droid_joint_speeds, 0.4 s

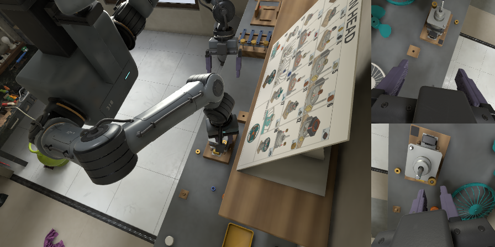R joints 118 11 -116 96 -66 25 59, 479 -35 145, 0 0 -100, 90 43 0, 29. L joints 126 65 -113 127 -58 26 80, 414 191 218, 9 -50 -86, -98 -17 0, 94. Torso joints 456. Base. Camera 631 -364 907, -34 40 -85, 91 36 -20

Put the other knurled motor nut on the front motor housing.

[0.04, 0.17, -0.03, 0.44, 0.11, -0.16, -0.28, 0.65, 0.00, 0.00, 0.00, 0.00, 0.00, 0.00, 0.00, 0.00, 0.001, 0.000, 0.000, 0.000]
